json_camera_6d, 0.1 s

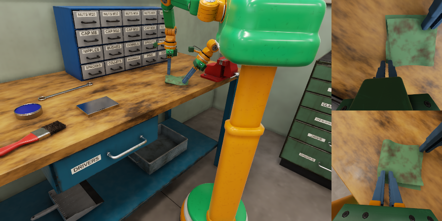R 102 -161 1128, -59 71 40, 2 -48 88, 8. L 18 -225 1217, -4 87 50, -4 49 -87, 7. Camera 1293, 4 -88 -48
{"right": {"position": [0.102, -0.161, 1.128], "rotation": [-0.809, -0.522, -0.269, 0.019, -0.480, 0.877], "gripper": 0.008}, "left": {"position": [0.018, -0.225, 1.217], "rotation": [0.998, 0.059, -0.015, -0.042, 0.494, -0.868], "gripper": 0.007}}

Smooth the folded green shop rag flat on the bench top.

{"right": {"position": [0.102, -0.160, 1.129], "rotation": [-0.811, -0.519, -0.269, 0.017, -0.482, 0.876], "gripper": 0.009}, "left": {"position": [0.017, -0.222, 1.223], "rotation": [0.998, 0.058, -0.015, -0.042, 0.495, -0.868], "gripper": 0.009}}
